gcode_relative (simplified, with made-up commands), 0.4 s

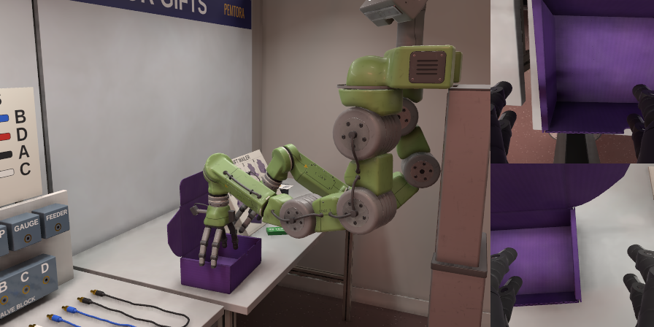R 524 -127 148, 53 1 -85, 1 -100 0, 121, tips 18 -68 148, 18 69 148, -18 69 148, -18 -69 148. L 519 71 103, 0 0 -100, 5 -100 0, 126, tips 19 74 147, 18 -74 147, -18 -74 147, -18 74 146. Base. Camera -128 1230 635, 43 -88 -20, -90 -44 0

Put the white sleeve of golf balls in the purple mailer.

T1 G91 G1 X-1.5 Y-18.6 Z-1.6 A0.7 B0.8 C-3.0 S124.5
T1 M100 (thumb) -0.1 3.6 -0.9
T1 M100 (index) 0.0 -3.7 0.0
T1 M100 (middle) 0.0 -2.7 0.0
T1 M100 (ring) 0.0 4.0 0.0
T2 G91 G1 X-1.2 Y8.5 Z8.3 A0.3 B-0.3 C0.0 S126.1
